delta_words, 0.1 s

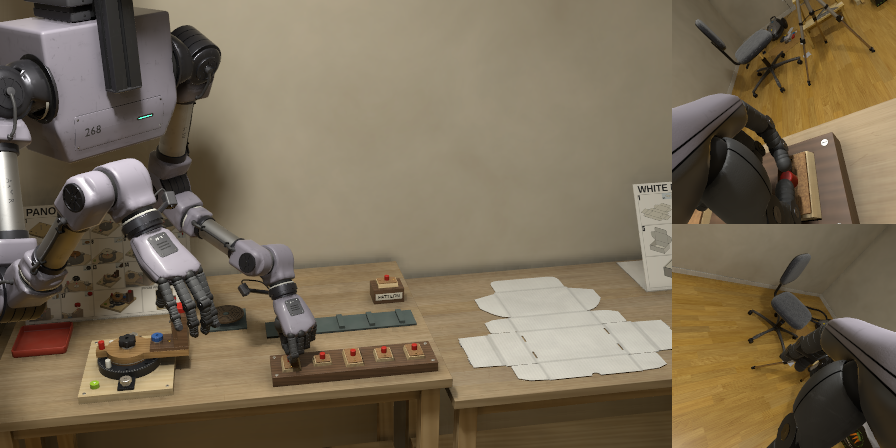R -254 637 1182, 0 100 0, 76 0 -65, 96, tips 15 -12 123, 26 105 124, 5 106 125, -16 106 122, -40 102 103. L -122 999 1624, 0 100 0, -47 0 88, 1, tips 16 -34 108, 22 -56 110, 5 -45 63, -12 -43 56, -28 -40 52. Base. Camera 1879, -1 38 92, 100 2 0

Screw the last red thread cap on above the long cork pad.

R right 0 L right 0 open 1t500501500i500499500m500500500r500500500l500500500 B500500500
